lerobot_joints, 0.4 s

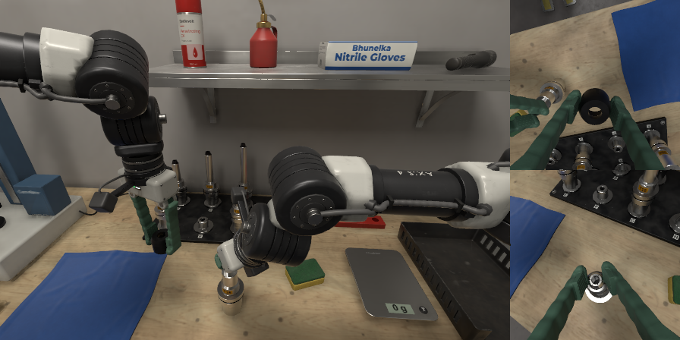R joints 120 8 -89 105 -70 -31 -35, 582 92 1071, 52 39 -77, 60 -80 0, 21. L joints 153 26 -119 101 -72 30 138, 560 221 1134, 0 0 -100, 39 92 0, 41. Torso joints 468. Camera 205 6 1490, 88 6 -46, 7 -100 0
{"right_j1.pos": 119.8, "right_j2.pos": 7.6, "right_j3.pos": -88.7, "right_j4.pos": 105.4, "right_j5.pos": -69.5, "right_j6.pos": -31.0, "right_j7.pos": -34.6, "right_grip.pos": 17, "left_j1.pos": 153.3, "left_j2.pos": 25.8, "left_j3.pos": -119.4, "left_j4.pos": 100.8, "left_j5.pos": -72.1, "left_j6.pos": 29.7, "left_j7.pos": 137.9, "left_grip.pos": 33, "t1.pos": 467.7}

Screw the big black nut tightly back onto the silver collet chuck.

{"right_j1.pos": 119.4, "right_j2.pos": 7.5, "right_j3.pos": -89.0, "right_j4.pos": 105.3, "right_j5.pos": -69.2, "right_j6.pos": -31.3, "right_j7.pos": -34.9, "right_grip.pos": 36, "left_j1.pos": 153.3, "left_j2.pos": 25.8, "left_j3.pos": -119.4, "left_j4.pos": 100.8, "left_j5.pos": -72.2, "left_j6.pos": 29.8, "left_j7.pos": 137.9, "left_grip.pos": 25, "t1.pos": 467.8}
